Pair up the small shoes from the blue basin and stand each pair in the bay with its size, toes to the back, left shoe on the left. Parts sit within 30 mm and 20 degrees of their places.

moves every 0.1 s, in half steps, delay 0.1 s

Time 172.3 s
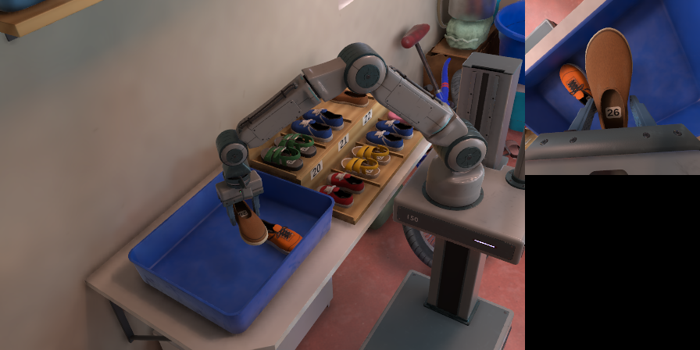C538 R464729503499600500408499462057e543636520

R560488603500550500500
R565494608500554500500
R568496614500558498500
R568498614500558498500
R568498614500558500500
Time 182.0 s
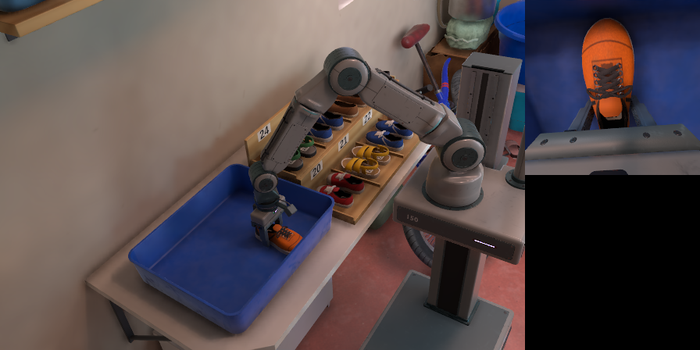C538 R478768520500600500442500419058e535644530

R500452500
R500444500
R500442500
R502446500
R502454500
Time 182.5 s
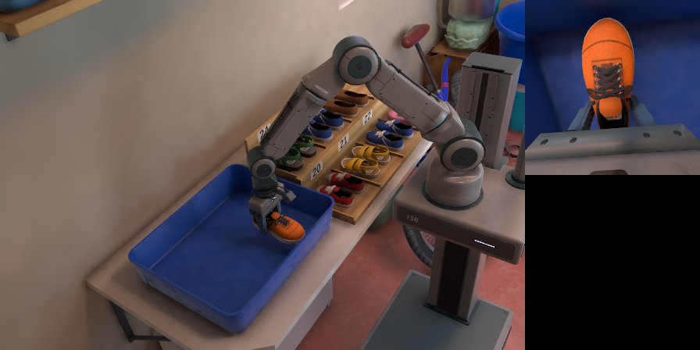C538 R478755520500600500442500419058e541638531

R500468500
hold
hold
hold
hold
R502480502500508500500
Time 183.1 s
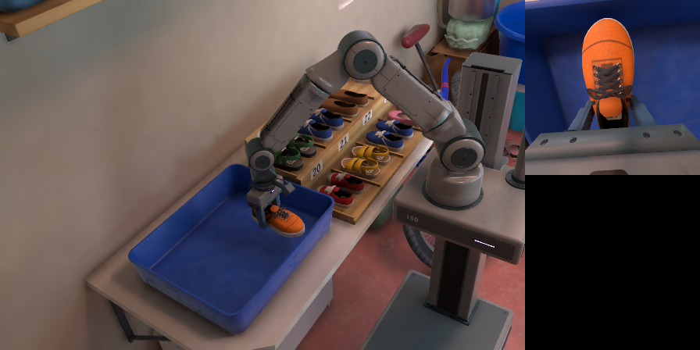C538 R478750520500600500442500419058e544635531

R502460504500514500500
R509442511498522500500e531472493
R514436523500526498500e538468496
R521438534500528498500
R528444543500530500500
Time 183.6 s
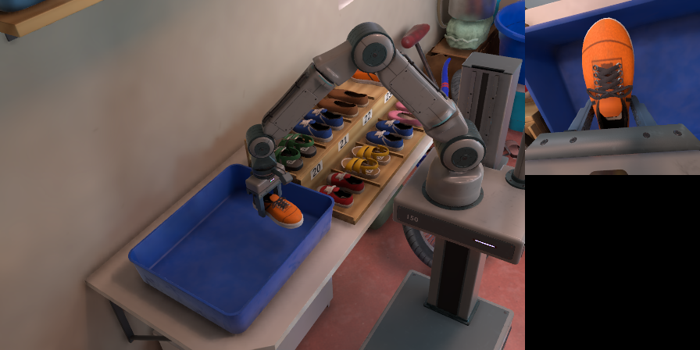C538 R479739522500600500431500428058e550630530

R533454553500532500500
R538462561500534498500
R543472572500538498500
R549478584500542500500
R558486595500548500500
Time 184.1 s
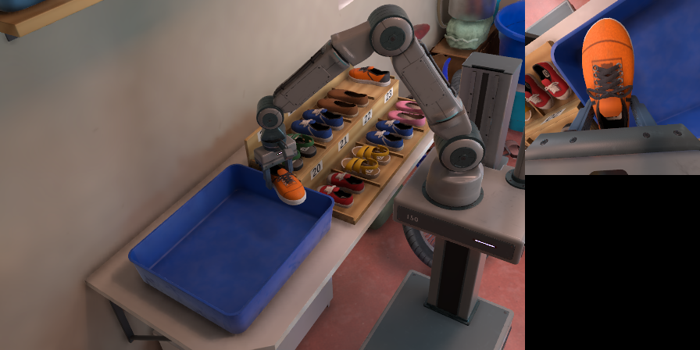C538 R488728537500600500412500452058e562622533

R563492604500554498500
R565498610500558498500
R565500610500558498500
R567500608500560500500
R567498608500560500500
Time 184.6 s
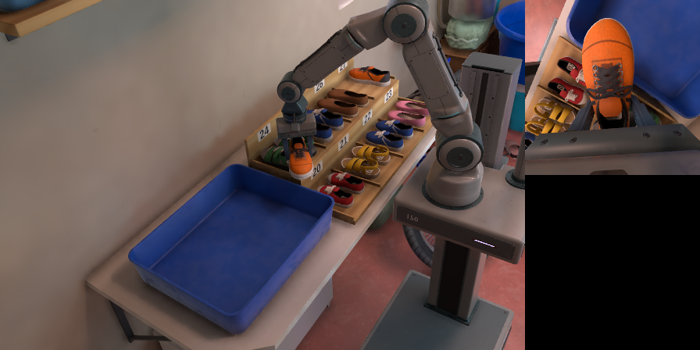C538 R505726564500600499400500500058e572618539

R567498606500560498500
R565498606502558498500
R563500604502558498500
R563500604500560500500
R563502606500560500500
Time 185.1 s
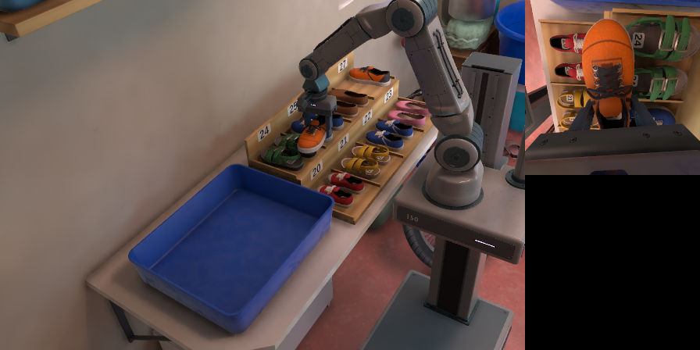C538 R522726591501600499414501552058e576618545

R563502606500560500500
R565500606502560500500
R565498606502560500500
R567498608500558498500
R569500608500558498500
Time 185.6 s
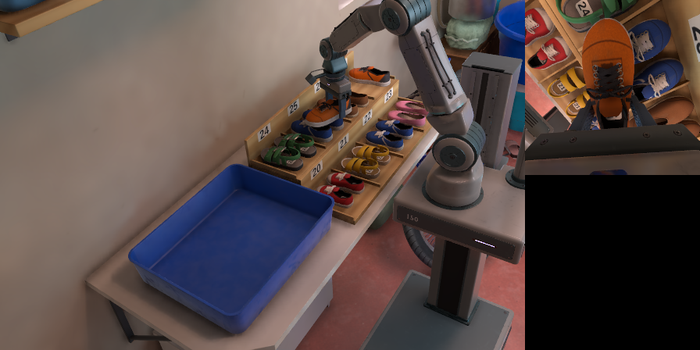C538 R538726619500600499455501589058e574621555

R567500610502560500500
R567498612502558500500
R569498612502556500500
R567500612502556500500
R565500608502554500500
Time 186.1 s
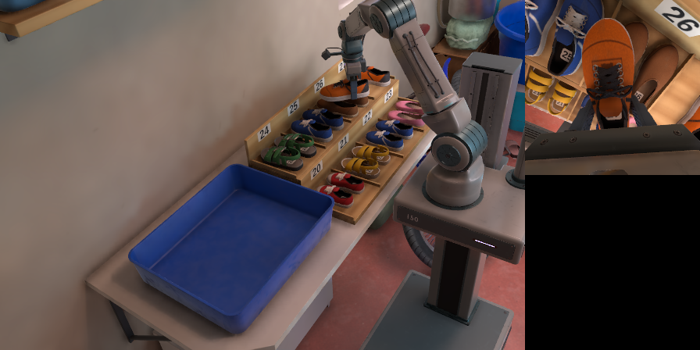C538 R558726652501600499512501599058e570632576

R563502606500552500500
R556510597500546500500
R550520583502540500500
R534534555502530500500
R517546530502522500500
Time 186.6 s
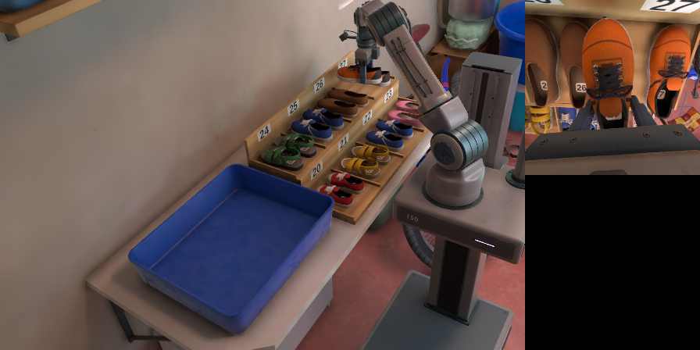C538 R572729675501600499549501587058e571645592

R500552516502512500500
R491552511
R491544507
R492530505
R496514500
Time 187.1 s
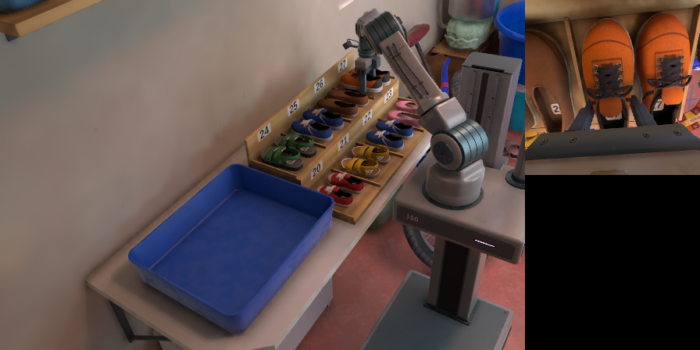C538 R572741681501600499558500581058e570653598

hold
hold
R500500500500500500515
R500500500500500500508
R500498500
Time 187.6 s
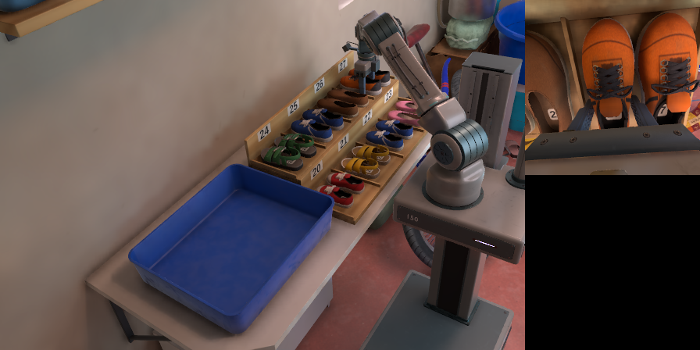C538 R572743681501600500558500581072e570654599

R500484500
R500464500
R500444500
R498430500
R498416500
